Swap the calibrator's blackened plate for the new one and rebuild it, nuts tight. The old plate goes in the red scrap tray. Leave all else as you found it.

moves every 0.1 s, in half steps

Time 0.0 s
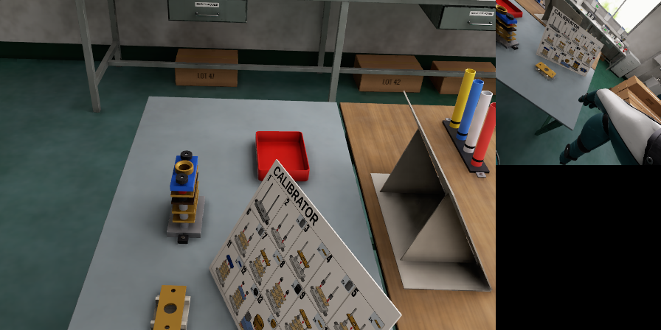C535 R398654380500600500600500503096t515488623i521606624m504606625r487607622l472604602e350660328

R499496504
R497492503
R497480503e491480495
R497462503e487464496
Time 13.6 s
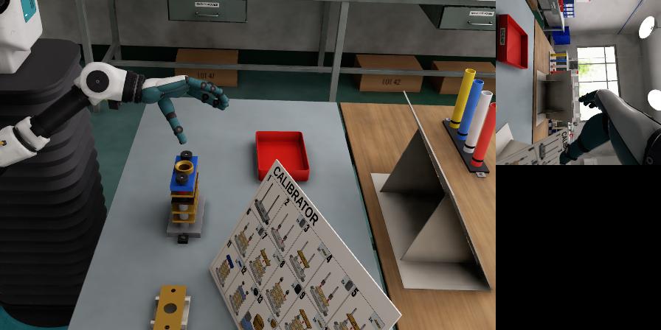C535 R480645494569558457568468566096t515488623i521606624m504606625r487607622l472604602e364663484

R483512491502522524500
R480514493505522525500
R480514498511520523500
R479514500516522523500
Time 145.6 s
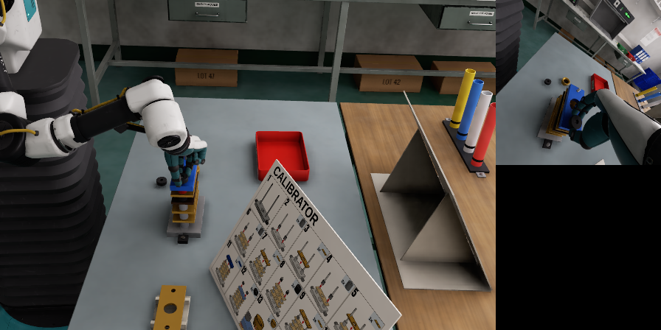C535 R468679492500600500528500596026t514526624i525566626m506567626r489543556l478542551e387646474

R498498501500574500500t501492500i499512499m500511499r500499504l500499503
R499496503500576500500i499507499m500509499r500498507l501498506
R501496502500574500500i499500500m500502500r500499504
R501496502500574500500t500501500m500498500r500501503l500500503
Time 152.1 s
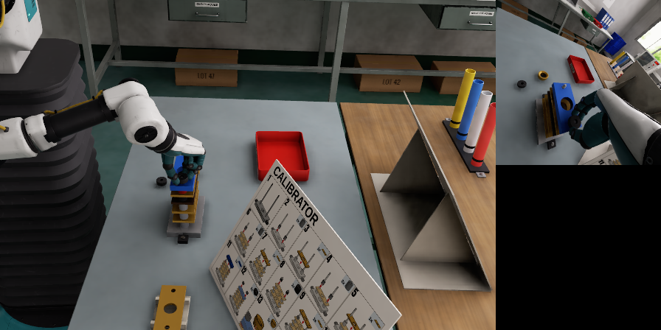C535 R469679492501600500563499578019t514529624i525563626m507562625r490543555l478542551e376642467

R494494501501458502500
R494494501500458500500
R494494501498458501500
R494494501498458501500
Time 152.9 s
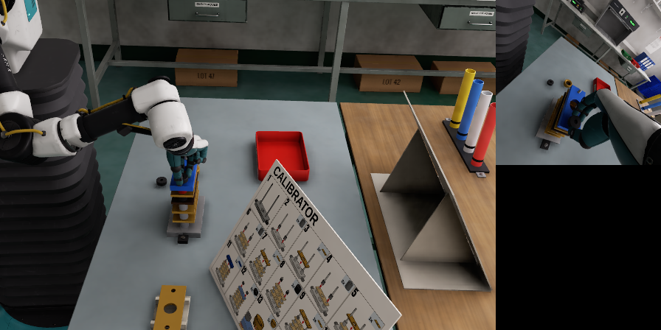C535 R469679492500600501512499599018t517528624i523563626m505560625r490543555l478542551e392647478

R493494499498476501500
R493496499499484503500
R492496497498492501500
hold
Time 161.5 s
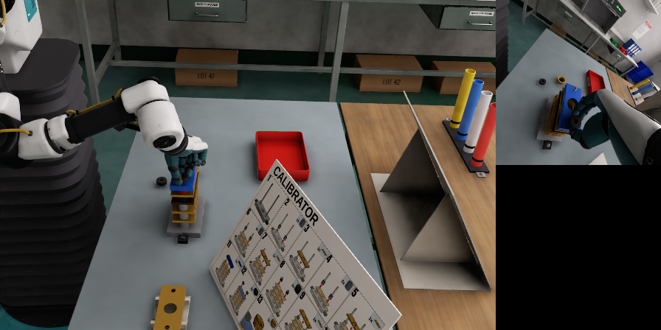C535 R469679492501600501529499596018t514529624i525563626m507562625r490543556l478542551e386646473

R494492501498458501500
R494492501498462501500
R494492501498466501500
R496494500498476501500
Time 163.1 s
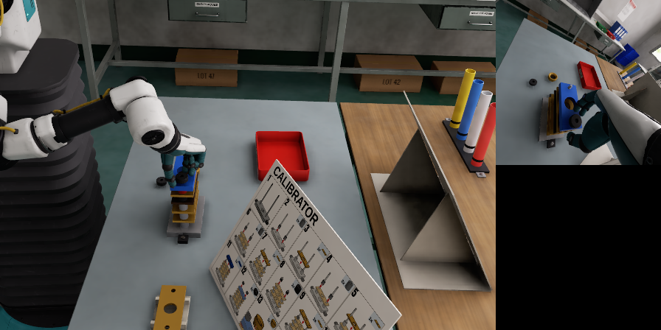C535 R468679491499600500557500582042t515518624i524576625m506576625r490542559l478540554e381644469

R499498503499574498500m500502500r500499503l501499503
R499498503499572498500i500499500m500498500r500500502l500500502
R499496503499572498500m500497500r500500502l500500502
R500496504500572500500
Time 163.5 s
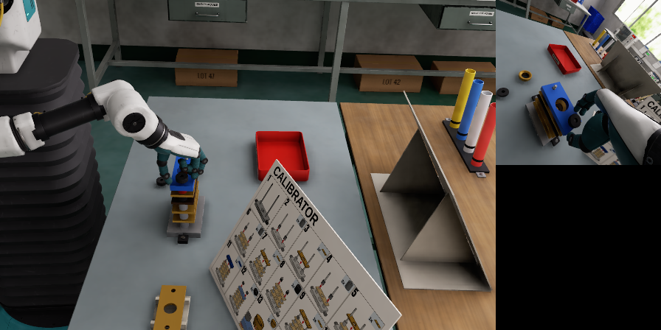C535 R468679491500600500589500546042t515518624i524575625m506575625r490541563l478540557e370640464

R500498504500574500500r500500502
R500498504500574500500r500500502l500500502
R501498502500574500500
R501498502500572500500
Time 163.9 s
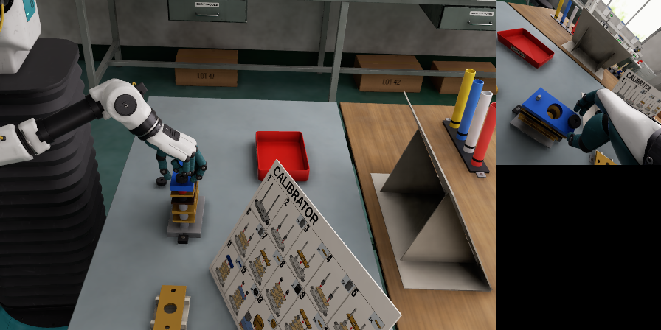C535 R468679492500600501600500498041t515518624i524575625m506575625r490541565l478539559e369652472

R501498502500572500500r500500501
R499498503498574501500
R499498503498574501500
R500498504499572503500
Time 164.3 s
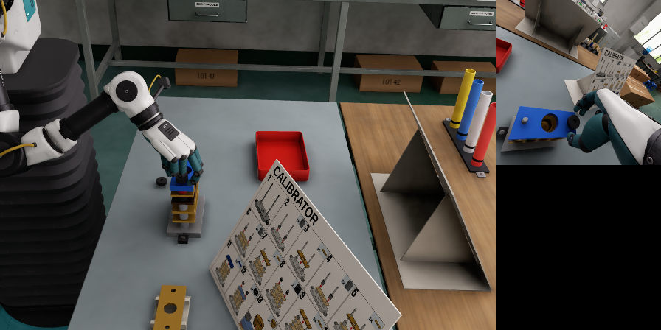C535 R469678491501600501587499451041t515518624i524575625m506575625r490541566l478539560e375668493

R500498504499572503500
R500500504499574503500
R499500503499574503500
R499500503499572503500
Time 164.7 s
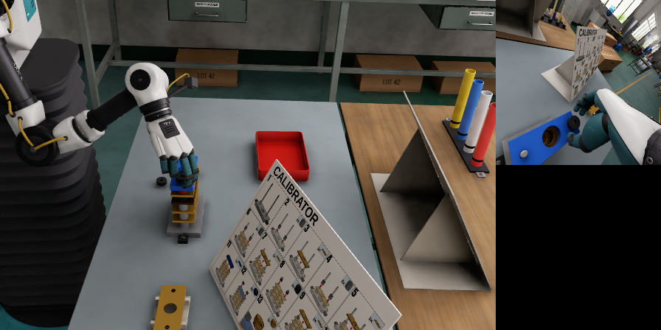C535 R469679491501600500554500416041t515518624i524575625m506575625r490541566l478539560e385673513

R498498505499566503500
R498498505499556503500
R497496504499542503500
R498498501500528500500
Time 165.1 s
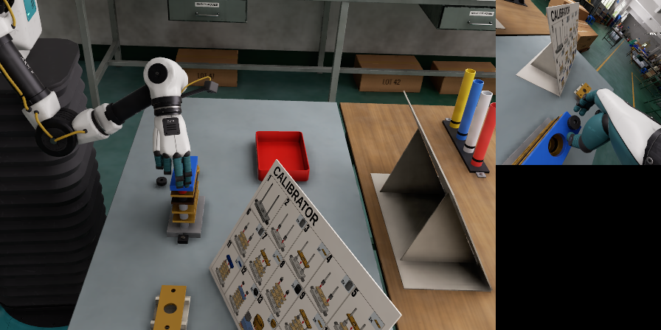C535 R469679492500600500522500402041t515518624i524575625m506575625r490541566l478539560e393671522

R498498501500514500500
hold
hold
R499498503t500505500i500496500m500496500
R499500503
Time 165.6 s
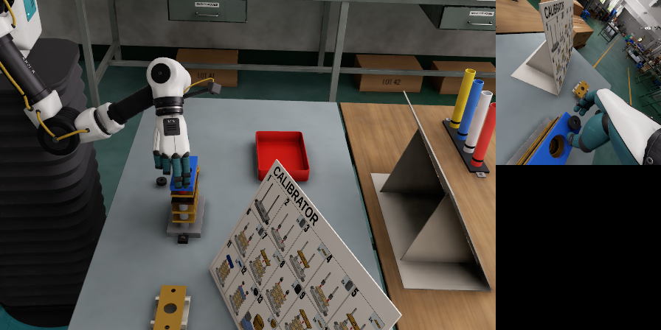C535 R468679492500600500518500402041t515519624i524575625m506575625r490541566l478539560e395671523

Ri500496500m500496500
Rt500504500i500496500m500496500
R499496503500494500500t500504500i500496500m500496500
R496496502500488500500t500504500i500496500m500496500
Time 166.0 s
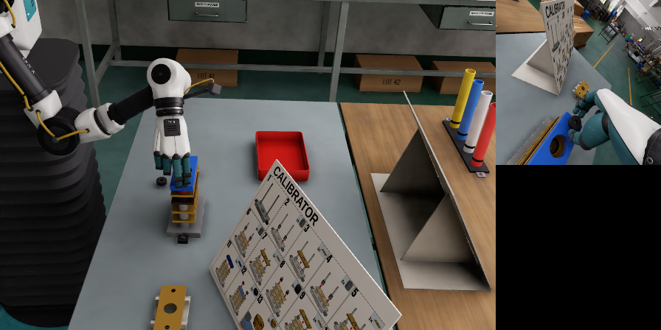C535 R469679492500600500519500402029t515525624i524569625m506569625r490541566l478539560e394671523

R496496502500480500500t500504500i500496500m500496500
R496496502500474500500t500499500i500496500m500496500
R498496501500466500500i500496501m500496501
R498496501499460498500i500501500m500496500
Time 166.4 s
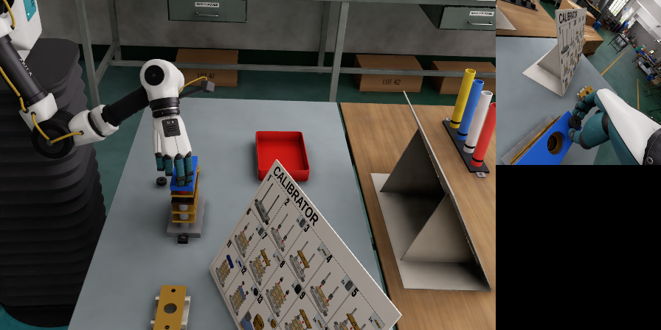C535 R469679492500600500535500406024t515525625i524565626m506564625r490541566l478539560e391672520

R499496503499458498500m500495500
R497496504500458500500t500501500i500499500m500499500
R499496503500458500500t500512498i499492499m500495498r500500499l501500499
R499496503500458500500t501521494i498487497m499491496r500500497l501500497
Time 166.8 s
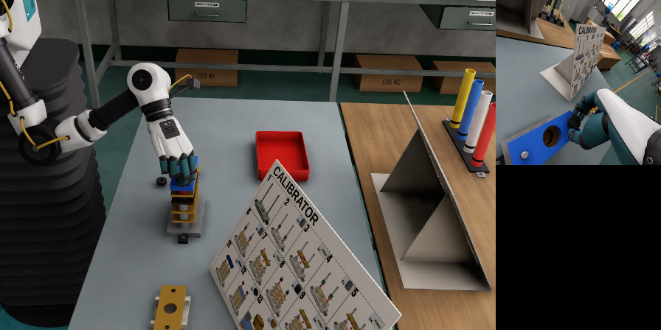C535 R468679492500600500560500420022t515526624i524565626m506562626r490541566l479539559e385673513

R500496504500458500500t502523493i498486496m499490495
R499496503500460500500t502519494i498488496m500492496r500500497
R499496503502458499500m500492496r500500497l500500498
R498496505502460499500l500500498
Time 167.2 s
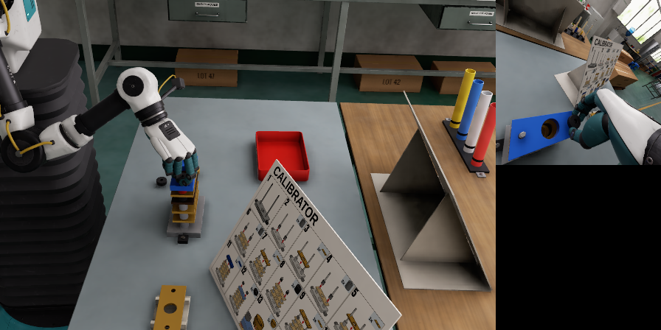C535 R468679491500600500580500440019t515528624i524564626m506560625r490541562l479540556e380671503

R498496505500458500500t502519494i498487496r500500497l500500498
R498496505500458500500t502520493i498486495m500491496r500500497l500501498
R498496505500458500500t502523492i498484494m500489495l500501498
R498496505502460499500t502525491i498483494m500488495r500501497l500501498
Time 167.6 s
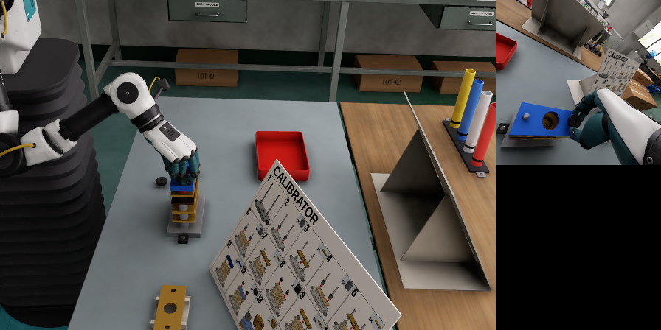C535 R468679491500600499593500464018t515529624i524565626m506561625r490540559l479540554e374666491

R498496505502460499500l500501498
R498494505502458499500
R498494505500458500500r499501499l500501499
R497494504500458500500
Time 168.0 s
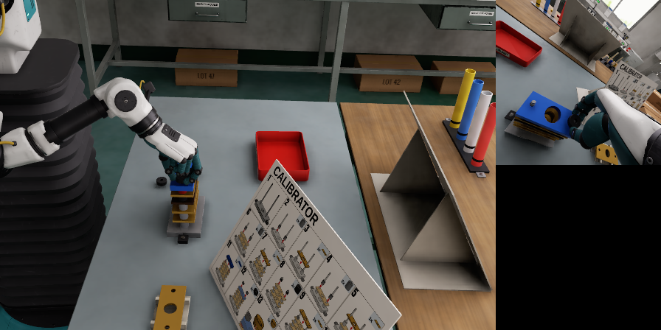C535 R469679491500600500600500491018t514529624i524564626m506561625r490542557l478541552e370657478

R497494504502460499500
R496494504502458499500
R496494504500458500500
R497494504500458500500
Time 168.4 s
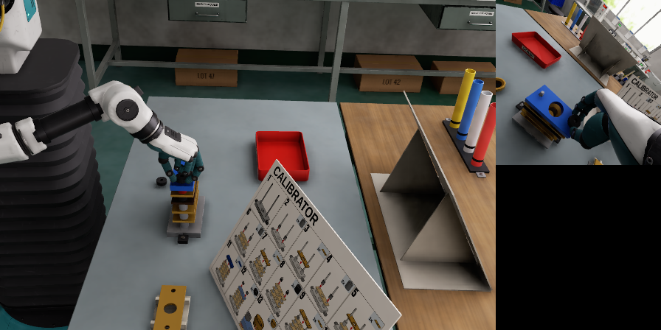C535 R469679491500600500598500520018t514530624i524565626m506561625r490542556l478542551e368647468

R496494504501460502500
R496494504501460502500t505524491i497482494m500487494r500501499
R496494504500458500500
R496494504502458499500
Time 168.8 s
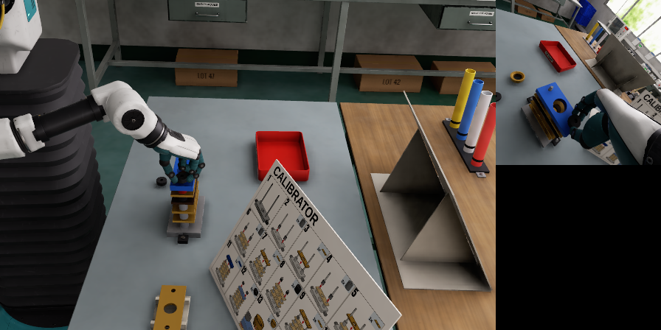C535 R469679491500600500589500546018t514530624i524564626m506561625r490543556l478542551e370641464

R496494504500458500500
R493494504501458502500
R493494504501458502500
R493494504500458500500
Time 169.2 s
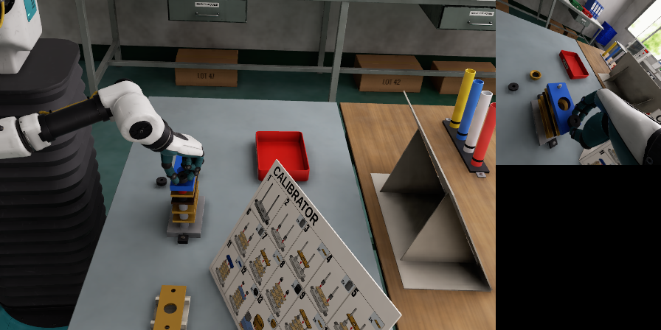C535 R469679491500600500573500569018t514530624i524565626m506561625r490543556l478542551e374640465

R493494504500458500500
R493494504498458501500
R493494504499458503500
R493494504499458503500
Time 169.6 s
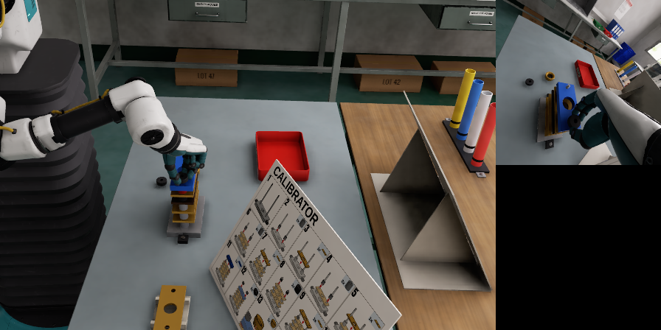C535 R469679492501600500551500586018t514530624i524564626m506561625r490543556l478542551e380644469

R492494502501458502500
R492494502498458501500
R492494502498458501500t506524491
R492494502499458503500
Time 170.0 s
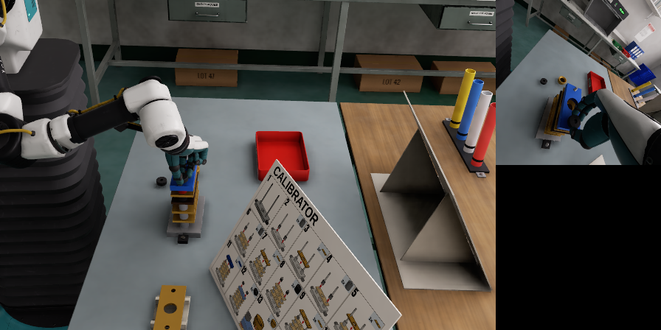C535 R469679492501600500525499597018t514529624i524564626m506561625r490543556l478542551e388646475

R494494501499462503500
R492494502499466503500
R491494500498474501500
R491496500498482501500
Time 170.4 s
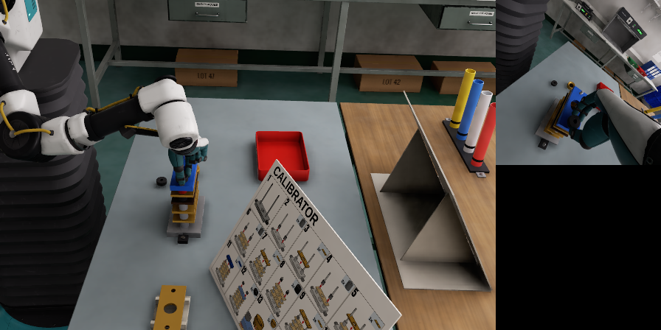C535 R470679492501600501503499600018t515529624i524564626m506560625r490543556l478542551e395647480

hold
hold
hold
R490494498499508503500t503513496i498491497m500494497
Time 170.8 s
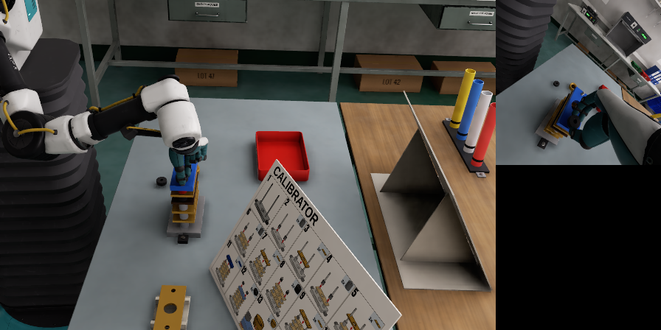C535 R470679492501600501499499600018t515529624i524564626m506560625r490543556l478542551e396647481

R490494498499518503500t500499500i500499500m500499500
R492496497499534503500t500498500i500502500m500502500
R492496497498548501500t501497500i500504500m500504500
R493496499498560501500t501491500i500511499m500512499r500499502l500499501
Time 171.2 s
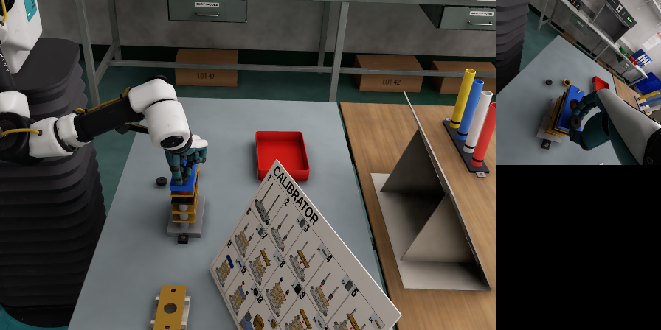C535 R469679492500600500524500597026t515525624i524567626m506565626r490543556l478542551e390647476

R496498500498568501500t501491500i500511499m500514499r500497503l501498505
R498498501500574500500t500494501i500507500m500512499r500498506l500499503
R501498502500576500500m500504500r500499504l501498504
R499496503500574500500i500499500m500499500l501498503
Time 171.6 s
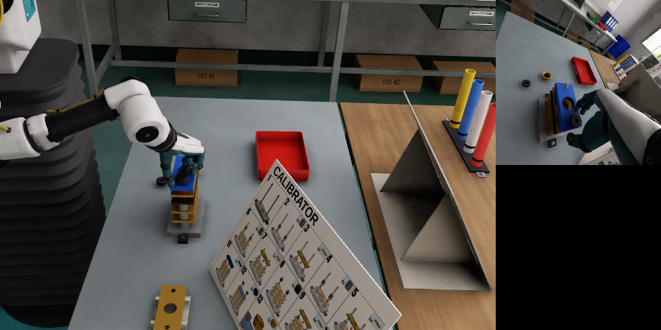C535 R468679492499600500566500575044t515518625i524576626m506578625r490540561l479539556e377642467

R500498504500574500500t500501500r500500502
R499498503499572498500r500500502l500500502
R499498503499572498500m500499500r500500502
R499498503500574500500r500500502l500500501
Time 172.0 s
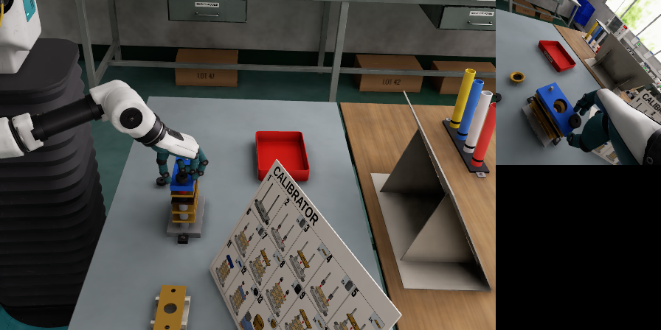C535 R468679492500600500594500535042t515518625i524575625m506576625r490540564l479539558e369642465

R500498504502574499500r500500502l500500501
R501498502500574500500r500500502l500500501
R501498502498574501500
R501498502498574501500
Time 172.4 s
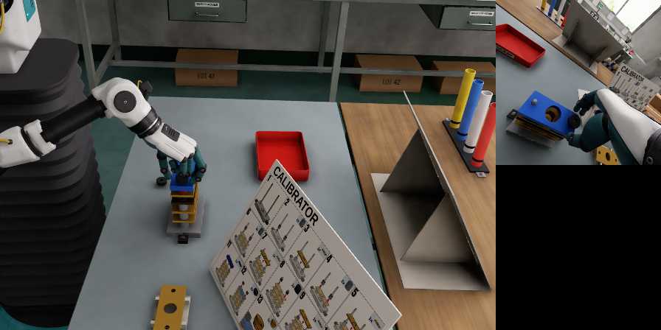C535 R468679492500600501600500492041t515519625i524575625m506575625r490540566l479539559e369656477

R499498503498572501500
R499498503498572501500
R497498504499572503500
R497498504499574503500
